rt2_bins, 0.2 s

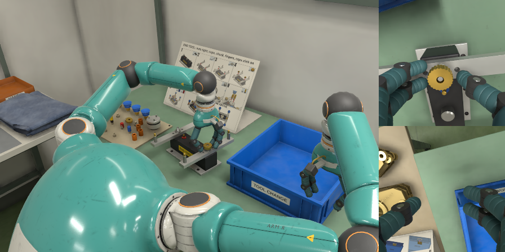R 368 -380 183, 0 0 -100, 15 99 0, 51, tips 0 -34 145, 12 34 147, -12 34 147. L 451 62 89, 2 0 -100, -96 29 -2, 34, tips 0 26 145, 12 -26 147, -12 -25 146. Camera -286 -602 774, 60 61 -52, 69 -72 -4

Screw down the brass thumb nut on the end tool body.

0 128 128 128 128 128 128 153 128 128 128 128 128 128 128 128 128 128 128 128 128 128 208 186 128 128 128 128 128 128 128 128 128
